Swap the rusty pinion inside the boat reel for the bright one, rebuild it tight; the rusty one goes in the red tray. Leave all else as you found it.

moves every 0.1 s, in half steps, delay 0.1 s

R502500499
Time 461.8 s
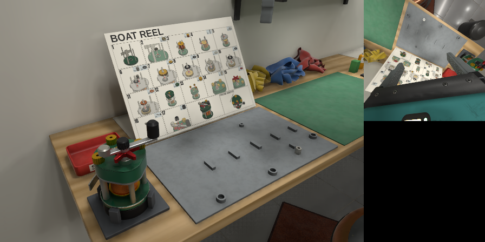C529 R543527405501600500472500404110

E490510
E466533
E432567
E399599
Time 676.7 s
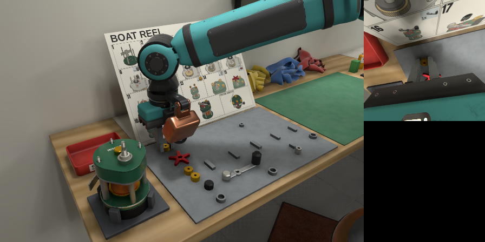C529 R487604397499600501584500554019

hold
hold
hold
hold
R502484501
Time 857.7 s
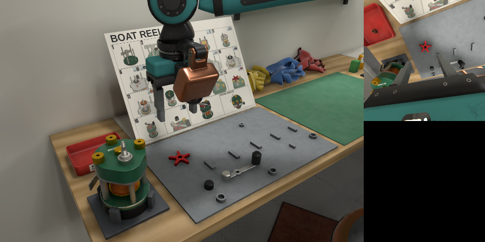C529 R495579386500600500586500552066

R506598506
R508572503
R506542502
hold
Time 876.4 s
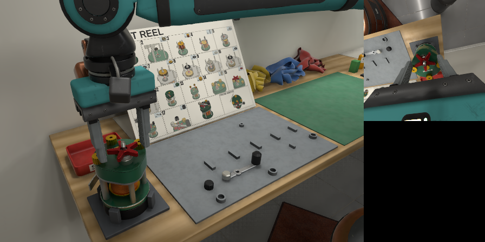C529 R475569345501600500422501437064

R501498502498352501500
R503500501500354500500
R502500499500354500500
R502500500500354500500
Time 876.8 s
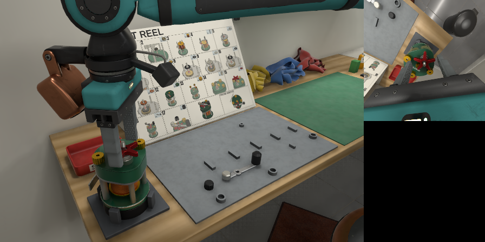C529 R475569345501600500495500400064

R502500500500352500500
R501500503500352500500
R502500501500352500500
R503500503499352499500
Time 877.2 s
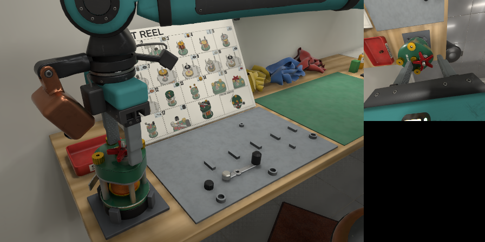C529 R475569346500600501571501429064

R501500502499352498500
R501498502500352500500
R502500502500354500496
R508500504500356500500
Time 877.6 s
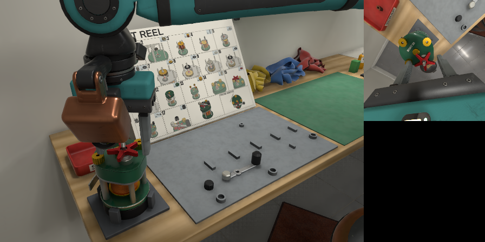C529 R475569346500600501599500516064

R509500506500378500500
R506500505500422500506
R505500504500462500500
hold
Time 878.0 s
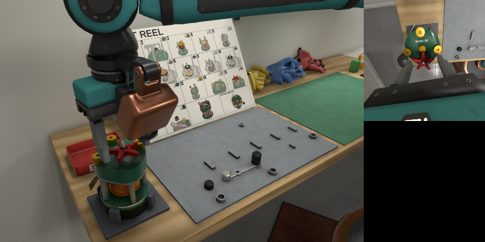C529 R475569347499600500573500569064

hold
hold
hold
hold
R501500501500500500480
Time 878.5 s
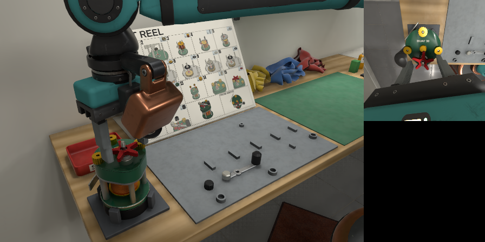C529 R475569347499600500569500573060

hold
hold
hold
R503500500500520500500
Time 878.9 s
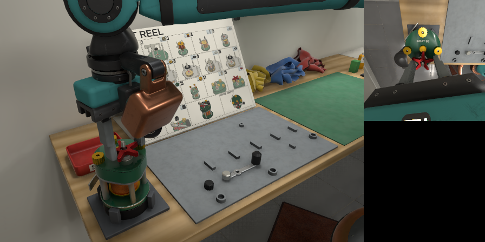C529 R475569347500600501569500573046

R504500499500562500493
R503500497500602500500
R504500495500628500500
R503500495499636502500
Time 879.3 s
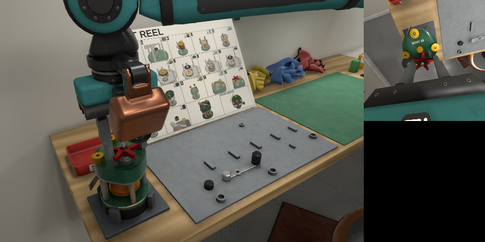C529 R476569347500600501594500535046

R502500494499640502500
R501500496500640502504
R500500496500640500500
R499500496500642502500
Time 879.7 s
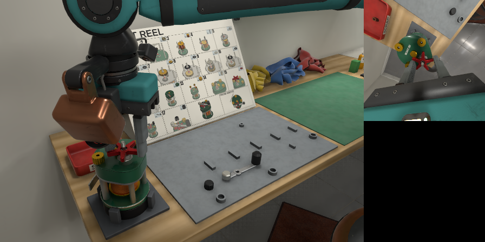C529 R476569346500600501594500467046

R499500498501644502500
R497500500501644502500
R497498500501646501500
R497498501502646501500
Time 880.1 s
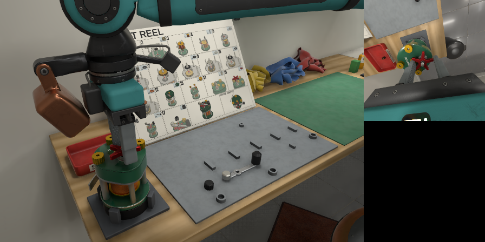C529 R476569345501600500541500409046

R497498501502648501500
R498498502502648500500
R498498502502648500500
R497498505502648499500
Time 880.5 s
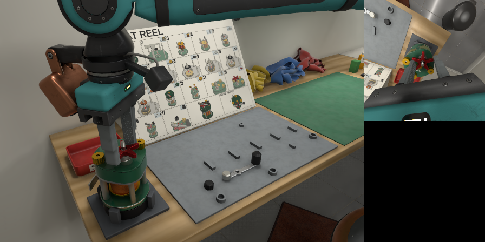C529 R475569344501600499459500409046

R499498505502648499500
R500498506501648499500
R501498508501646498500
R501498507501646498500
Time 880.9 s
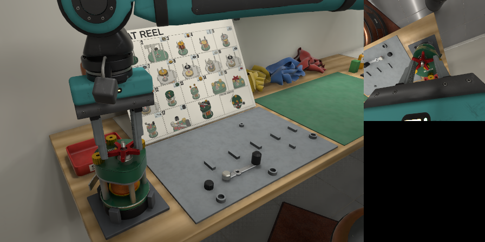C529 R474569345500600499402500479046

R503500507500648498500
R504500506500648498500
R505500505500648498500
R506500504499640498500
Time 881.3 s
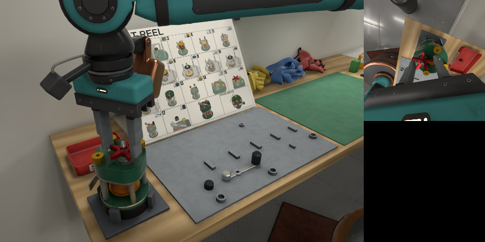C529 R473569346499600499413500550046

R505500504500600497500
R503500503501556499500
hold
R502500501
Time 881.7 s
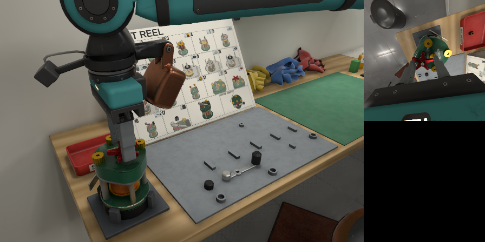C529 R474569347500600500452500588046

hold
R502500501500500500500
R502500501500500500518
hold
hold
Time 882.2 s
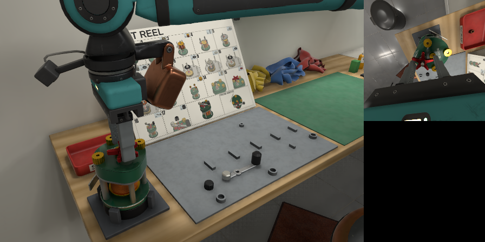C529 R474569347500600500453500588054

hold
R504500500500474500500
R506500497500430500500
R507500495500388500500
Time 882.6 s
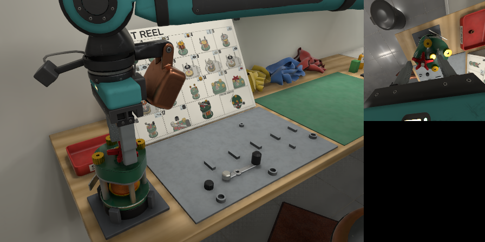C529 R474569346500600500450500587064

R505500496500364500500
R504500499500356500500
R503500501500354500500
R503500501498354501500
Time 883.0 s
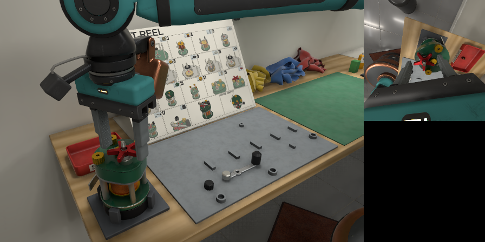C529 R474569345500600500403500526064

R502498502498352500500
R502498500500352500500
R502500501500352500500
R502500501500352500500
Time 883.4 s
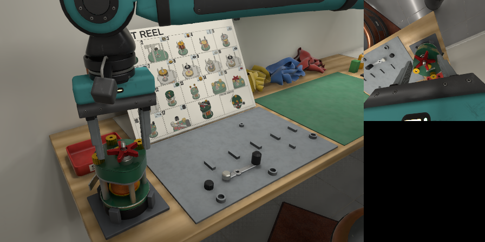C529 R475569345501600500411501455064

R503500503499352502500
R503500503498354501500
R504500503498354501500
R502500501500354500500
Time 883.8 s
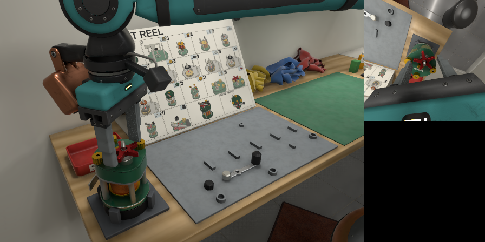C529 R475569346501600500474500403064

R502500500500352500500
R502500498500352500500
R504500500500352500500
R504500500500352500500
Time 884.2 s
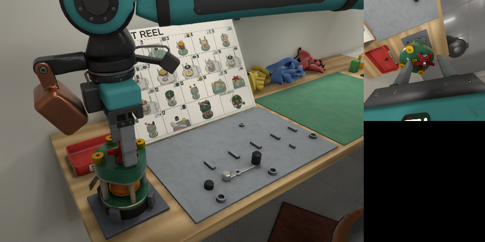C529 R475569346501600501554500416064

R504500501500352500500
R501500502500354500500
R501500502499354498500
R503500504500354498496
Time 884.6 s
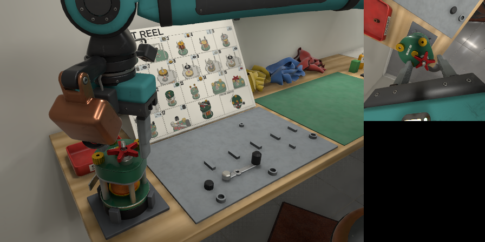C529 R475569346500600501599501484064

R506500506498356500500
R508500508498378499500
R508500506500420500500
hold
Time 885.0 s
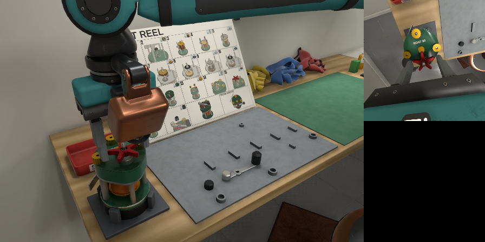C529 R475569347499600500580500560060

hold
hold
hold
hold
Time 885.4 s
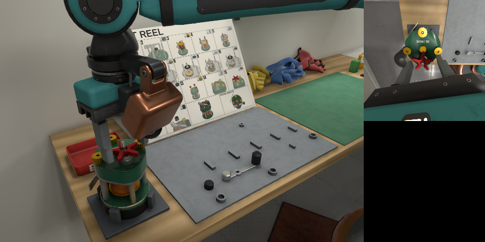C529 R475569347500600501569500573060

hold
R501500501500500500480
hold
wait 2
R503500500499520501500
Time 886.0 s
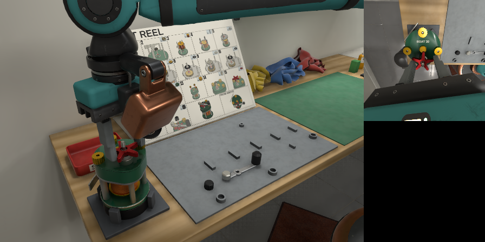C529 R475569347500600501569500573046

R504500499499562501493
R504500499500602500500
R505500497500628500500
R504500498499636502500
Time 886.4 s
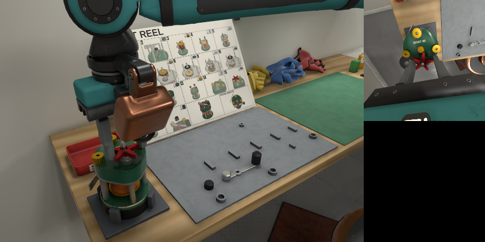C529 R476569347500600501590500544046

R503500497499640502500
R502500498500640502500
R502500498500640500500
R500500498500640500500
